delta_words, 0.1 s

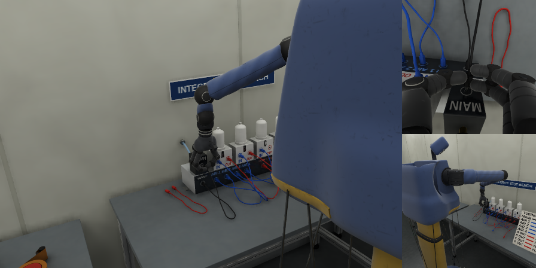R -22 655 1404, -6 99 10, -86 0 -50, 4, tips 0 -15 159, 15 11 159, -15 13 161. Base. Camera 799, -2 32 95, 100 6 0

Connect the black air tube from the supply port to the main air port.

R down 1 away 3 close 4t500514491i500491495m500487493 B500500500
